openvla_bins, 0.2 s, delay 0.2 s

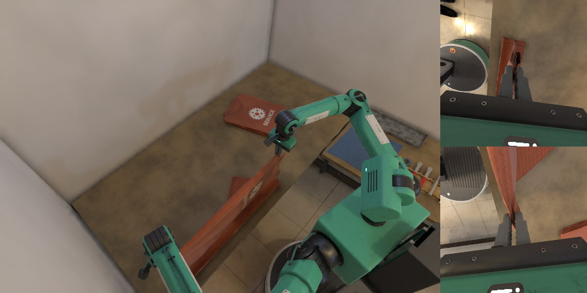R 267 29 1228, 2 62 79, -73 -53 44, 7. L -173 408 957, 4 62 78, -73 -52 45, 5. Base. Camera 1242, -3 -62 -78

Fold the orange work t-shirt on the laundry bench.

135 129 119 128 128 128 17 135 129 120 128 128 128 4 128 128 128
